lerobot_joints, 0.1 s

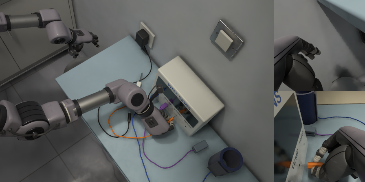R joints 30 14 51 -27 -60 122, 630 -521 873, 58 -3 -81, -24 -96 -14, 0, tips 15 35 124, 21 58 125, 5 44 67, -12 41 59, -27 39 54. L joints 30 -16 40 153 36 -160, 594 -12 734, 0 0 -100, -100 0 0, 96, tips 15 12 123, 26 -105 124, 5 -106 125, -16 -106 122, -40 -102 103. Torso joints 516. Camera 270 -651 1855, 31 27 -91, 79 -61 9
{"right_j1.pos": 30.5, "right_j2.pos": 14.3, "right_j3.pos": 51.4, "right_j4.pos": -26.7, "right_j5.pos": -60.1, "right_j6.pos": 122.4, "right_grip.pos": 0, "right_thumb_x.pos": 15.2, "right_thumb_y.pos": 35.5, "right_thumb_z.pos": 124.5, "right_index_x.pos": 21.4, "right_index_y.pos": 58.1, "right_index_z.pos": 125.0, "right_middle_x.pos": 5.0, "right_middle_y.pos": 43.9, "right_middle_z.pos": 67.1, "right_ring_x.pos": -11.6, "right_ring_y.pos": 41.4, "right_ring_z.pos": 59.2, "right_little_x.pos": -27.4, "right_little_y.pos": 38.7, "right_little_z.pos": 53.7, "left_j1.pos": 30.0, "left_j2.pos": -15.6, "left_j3.pos": 40.3, "left_j4.pos": 153.0, "left_j5.pos": 36.1, "left_j6.pos": -159.6, "left_grip.pos": 100, "left_thumb_x.pos": 15.0, "left_thumb_y.pos": 12.0, "left_thumb_z.pos": 123.1, "left_index_x.pos": 25.9, "left_index_y.pos": -105.4, "left_index_z.pos": 124.4, "left_middle_x.pos": 5.0, "left_middle_y.pos": -106.2, "left_middle_z.pos": 125.3, "left_ring_x.pos": -16.1, "left_ring_y.pos": -106.3, "left_ring_z.pos": 121.7, "left_little_x.pos": -39.7, "left_little_y.pos": -102.0, "left_little_z.pos": 103.2, "t1.pos": 516.1}

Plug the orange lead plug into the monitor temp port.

{"right_j1.pos": 31.1, "right_j2.pos": 14.2, "right_j3.pos": 50.7, "right_j4.pos": -27.0, "right_j5.pos": -60.4, "right_j6.pos": 122.8, "right_grip.pos": 0, "right_thumb_x.pos": 16.7, "right_thumb_y.pos": 39.9, "right_thumb_z.pos": 122.9, "right_index_x.pos": 21.3, "right_index_y.pos": 54.0, "right_index_z.pos": 123.7, "right_middle_x.pos": 5.0, "right_middle_y.pos": 43.9, "right_middle_z.pos": 66.6, "right_ring_x.pos": -11.6, "right_ring_y.pos": 41.2, "right_ring_z.pos": 58.5, "right_little_x.pos": -27.4, "right_little_y.pos": 38.7, "right_little_z.pos": 53.7, "left_j1.pos": 30.0, "left_j2.pos": -15.6, "left_j3.pos": 40.3, "left_j4.pos": 153.0, "left_j5.pos": 36.1, "left_j6.pos": -159.6, "left_grip.pos": 100, "left_thumb_x.pos": 15.0, "left_thumb_y.pos": 12.0, "left_thumb_z.pos": 123.1, "left_index_x.pos": 25.9, "left_index_y.pos": -105.4, "left_index_z.pos": 124.4, "left_middle_x.pos": 5.0, "left_middle_y.pos": -106.2, "left_middle_z.pos": 125.3, "left_ring_x.pos": -16.1, "left_ring_y.pos": -106.3, "left_ring_z.pos": 121.7, "left_little_x.pos": -39.7, "left_little_y.pos": -102.0, "left_little_z.pos": 103.2, "t1.pos": 516.1}
